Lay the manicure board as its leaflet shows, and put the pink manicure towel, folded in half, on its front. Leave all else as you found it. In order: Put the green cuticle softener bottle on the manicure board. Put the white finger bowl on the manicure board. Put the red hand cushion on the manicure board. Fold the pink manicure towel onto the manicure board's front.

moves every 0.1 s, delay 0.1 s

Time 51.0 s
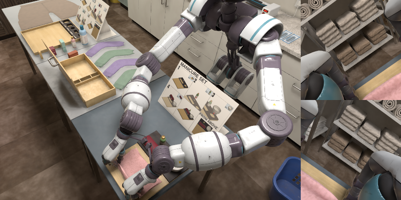C548 R465757376498600498423497436001t522535653i529556653m506558653e503710509 L491758342497600499583503555002t522464653i529442653m506442653e625680377

Rt500503500i500516503m500517502 Lt500498500i500485502m500483501
Rt500498500i500516500m500521501 L500500500t500502501i500479501m500478502
Rt500495501i500519501m500517501 Li500480500m500484501
Rt500495501i500512500m500508500 Li500490500
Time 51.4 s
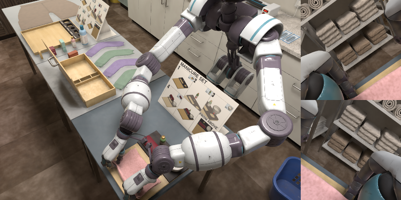C548 R465757376498600498423497436013t522538653i530570655m506573655e503710509 L491758342498600499583503555015t522463653i530429655m506427654e625680377

Ri500506500 Li500497500
Rt500497500
hold
hold
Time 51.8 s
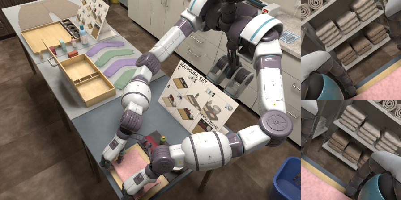C548 R465756376498600498423497436027t522534653i530581655m506581655e503710509 L491757342497600499583503555026t522465653i530418655m506419655e625680377

R500497500t500496500i500502500m500503500 L500496500t500502500i500498500m500498500
R500486500t500492500i500506500m500506500 L500486500t499507500i500495500m500494500
R500474501t500488500i500509500m500509500 L501474500t499510500i500492500m500491500
R500465502t500493500 L502466500t500508500i500493500m500492500
